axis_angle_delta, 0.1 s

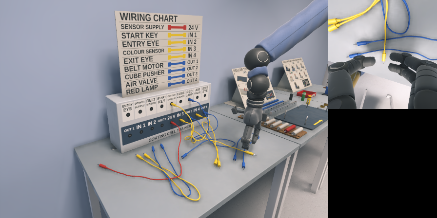R 456 -463 50, 0 0 -100, 3 -100 0, 32, tips 0 -28 158, 15 26 160, -15 26 160. Base. Camera 294 329 493, 58 -74 -36, -79 -61 -1

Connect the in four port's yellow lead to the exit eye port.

position: -0.1 0.0 -0.4; rotation: 0.25 -0.09 0.96 0.9; gripper: 3.2; thumb: 0.0 0.0 0.1; index: 0.0 0.0 0.0; middle: 0.0 0.0 0.0
base: 0.0 0.0 0.0
